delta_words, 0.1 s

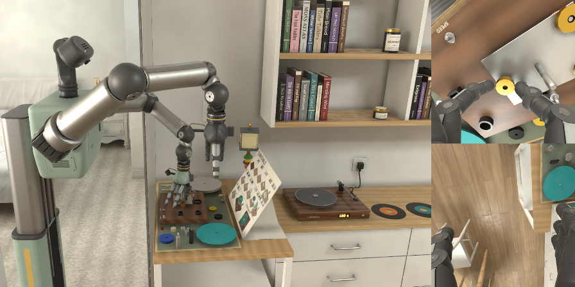R 8 501 1278, 0 100 0, -3 0 100, 126, tips 0 -75 145, 23 74 147, 0 74 147, -23 74 147. L -138 876 1787, -3 100 -4, 51 5 86, 26, tips 0 24 145, 23 -98 134, 0 -19 146, -23 -96 134. Base. Camera 954, 1 32 95, 100 -2 0

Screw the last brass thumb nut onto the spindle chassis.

R right 0 L away 1 ccw 4 close 13t500493498i500499499m500510497r500499499 B500500500
